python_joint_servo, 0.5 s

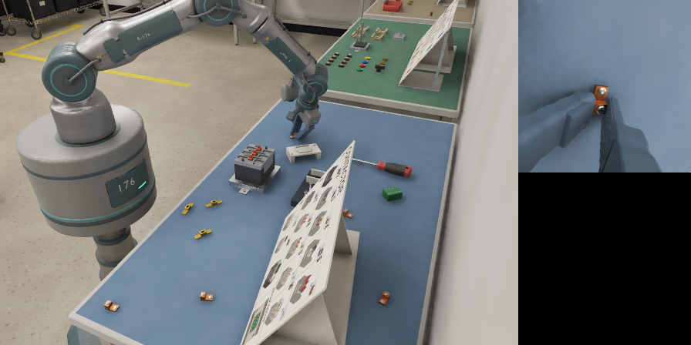R joints -47 64 73 29 53 -35, 404 538 16, -35 20 -92, -81 43 40, 12. Torso joints 269. Base. Camera 993 -595 732, -45 69 -57, 84 54 -2
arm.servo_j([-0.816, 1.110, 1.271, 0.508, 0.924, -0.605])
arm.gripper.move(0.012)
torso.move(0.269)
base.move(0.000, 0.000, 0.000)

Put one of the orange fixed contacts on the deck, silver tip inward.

arm.servo_j([-0.793, 1.019, 1.343, 0.348, 1.063, -0.935])
arm.gripper.move(0.009)
